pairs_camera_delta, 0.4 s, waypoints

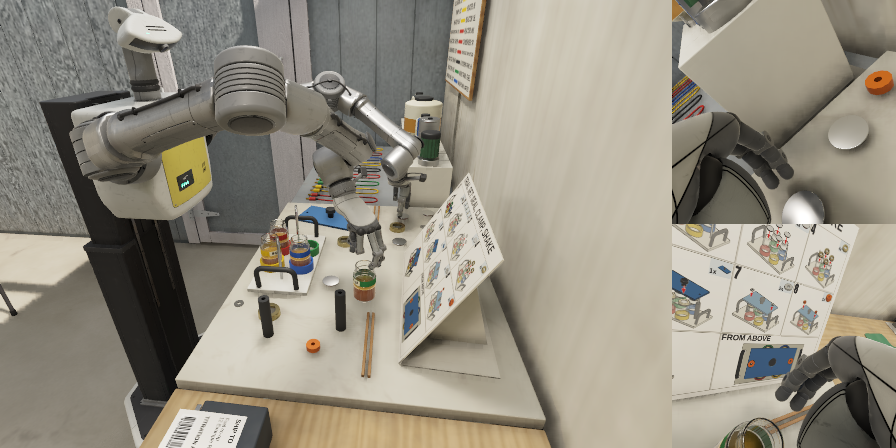R 67 72 857, 2 89 46, 53 37 -76, 65, tips 12 10 134, 26 91 136, 7 92 136, -11 43 71. L 239 -53 1293, 2 89 45, -31 44 -85, 60, tips 12 -13 134, 26 -88 135, 7 -89 135, -11 -43 71. Base. Camera 583, -2 -89 -46

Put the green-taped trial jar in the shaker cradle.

R: position x=+1 y=+9 z=+5 rotation rx=+0.1 ry=+0.0 rz=+0.0 grip=-5 thumb thumb_x=+0 thumb_y=+5 thumb_z=+0 index index_x=+0 index_y=-3 index_z=+0 middle middle_x=+0 middle_y=-4 middle_z=+0 ring ring_x=+0 ring_y=+0 ring_z=+0 | L: position x=+0 y=+0 z=+0 grip=+1 thumb thumb_x=+0 thumb_y=+0 thumb_z=+0 index index_x=+0 index_y=+0 index_z=+0 middle middle_x=+0 middle_y=+0 middle_z=+0 ring ring_x=+0 ring_y=+0 ring_z=+0 | base forward=+0 left=+0 turn_left=+0.0
